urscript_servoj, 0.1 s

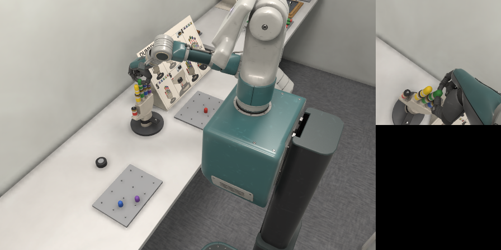R joints 36 54 -31 104 42 -72 34, 588 -281 1001, 4 0 -100, 100 -4 4, 4, tips 17 33 106, 18 59 108, 7 45 63, -10 43 56, -22 42 51. Torso joints 774. Base. Camera -84 516 1809, 35 -61 -71, -87 -50 0
servoj([0.6284, 0.9381, -0.5494, 1.8187, 0.7383, -1.2651, 0.5855])
rq_move(244)
set_thumb([0.017, 0.033, 0.106])
set_index([0.018, 0.059, 0.108])
set_middle([0.007, 0.045, 0.063])
set_ring([-0.010, 0.043, 0.056])
set_little([-0.022, 0.042, 0.051])
set_torso([0.774])
set_base([0.000, 0.000, 0.0000])

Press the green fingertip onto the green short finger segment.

servoj([0.6312, 0.9409, -0.5478, 1.8278, 0.7411, -1.2730, 0.5884])
rq_move(255)
set_thumb([0.018, 0.046, 0.100])
set_index([0.021, 0.043, 0.099])
set_ring([-0.010, 0.044, 0.056])
set_base([0.000, 0.000, -0.0005])
